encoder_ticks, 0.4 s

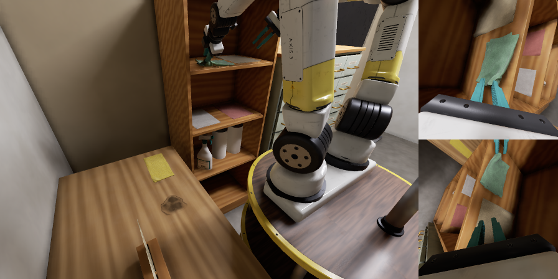R joints -119 -16 -114 87 1 53 51, 664 -189 1273, 54 39 -75, 61 43 67, 20. L joints 22 4 30 109 -4 16 90, 679 102 1231, 77 -21 -60, -62 0 -79, 20. Camera -147 581 1363, 73 -44 -53, -51 -86 1
698,1867,749,3033,2065,2648,2626,20,2294,2091,2385,3293,2003,2231,3072,20

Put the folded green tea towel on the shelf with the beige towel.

697,1866,749,3032,2064,2648,2627,20,2131,2167,2265,3182,1628,2283,3435,20
